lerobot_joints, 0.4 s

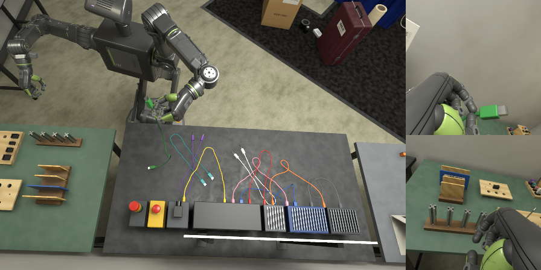R joints -47 74 67 129 91 -69 38, 361 -348 230, 4 38 -93, 100 -7 1, 4, tips 17 33 106, 18 61 108, 6 44 74, -10 40 66, -21 39 59. L joints 165 -1 124 91 -87 -87 -17, 462 329 597, 34 -91 -23, -94 -35 -1, 0, tips 13 -39 106, 19 -51 108, 7 -44 67, -10 -42 60, -21 -41 54. Torso joints 408. Base. Camera 779 559 1258, -40 -6 -92, -28 96 6
{"right_j1.pos": -46.6, "right_j2.pos": 74.3, "right_j3.pos": 67.3, "right_j4.pos": 128.9, "right_j5.pos": 91.1, "right_j6.pos": -69.1, "right_j7.pos": 37.6, "right_grip.pos": 4, "right_thumb_x.pos": 17.2, "right_thumb_y.pos": 33.3, "right_thumb_z.pos": 106.4, "right_index_x.pos": 18.1, "right_index_y.pos": 60.9, "right_index_z.pos": 107.9, "right_middle_x.pos": 6.3, "right_middle_y.pos": 43.6, "right_middle_z.pos": 74.1, "right_ring_x.pos": -9.8, "right_ring_y.pos": 40.1, "right_ring_z.pos": 66.0, "right_little_x.pos": -21.5, "right_little_y.pos": 39.2, "right_little_z.pos": 59.4, "left_j1.pos": 165.2, "left_j2.pos": -0.7, "left_j3.pos": 124.0, "left_j4.pos": 91.0, "left_j5.pos": -86.9, "left_j6.pos": -87.2, "left_j7.pos": -16.9, "left_grip.pos": 0, "left_thumb_x.pos": 13.3, "left_thumb_y.pos": -38.8, "left_thumb_z.pos": 106.1, "left_index_x.pos": 19.1, "left_index_y.pos": -51.0, "left_index_z.pos": 108.4, "left_middle_x.pos": 6.7, "left_middle_y.pos": -43.8, "left_middle_z.pos": 67.0, "left_ring_x.pos": -10.0, "left_ring_y.pos": -41.8, "left_ring_z.pos": 59.7, "left_little_x.pos": -21.3, "left_little_y.pos": -40.7, "left_little_z.pos": 54.2, "t1.pos": 408.3, "forward.pos": 0.0, "left.pos": 0.0, "turn_left.pos": 0.0}

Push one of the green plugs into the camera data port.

{"right_j1.pos": -46.6, "right_j2.pos": 74.4, "right_j3.pos": 67.3, "right_j4.pos": 129.0, "right_j5.pos": 91.0, "right_j6.pos": -69.0, "right_j7.pos": 37.8, "right_grip.pos": 4, "right_thumb_x.pos": 17.2, "right_thumb_y.pos": 33.2, "right_thumb_z.pos": 106.4, "right_index_x.pos": 18.0, "right_index_y.pos": 61.0, "right_index_z.pos": 108.0, "right_middle_x.pos": 6.2, "right_middle_y.pos": 43.6, "right_middle_z.pos": 74.0, "right_ring_x.pos": -9.9, "right_ring_y.pos": 40.3, "right_ring_z.pos": 65.5, "right_little_x.pos": -21.3, "right_little_y.pos": 39.2, "right_little_z.pos": 59.5, "left_j1.pos": 169.7, "left_j2.pos": -18.7, "left_j3.pos": 126.5, "left_j4.pos": 108.8, "left_j5.pos": -84.9, "left_j6.pos": -77.0, "left_j7.pos": -19.8, "left_grip.pos": 0, "left_thumb_x.pos": 18.2, "left_thumb_y.pos": -43.3, "left_thumb_z.pos": 104.0, "left_index_x.pos": 20.1, "left_index_y.pos": -46.3, "left_index_z.pos": 105.4, "left_middle_x.pos": 6.6, "left_middle_y.pos": -43.9, "left_middle_z.pos": 66.3, "left_ring_x.pos": -10.2, "left_ring_y.pos": -41.6, "left_ring_z.pos": 59.8, "left_little_x.pos": -21.3, "left_little_y.pos": -40.7, "left_little_z.pos": 53.2, "t1.pos": 408.5, "forward.pos": 0.0, "left.pos": 0.2, "turn_left.pos": 0.0}
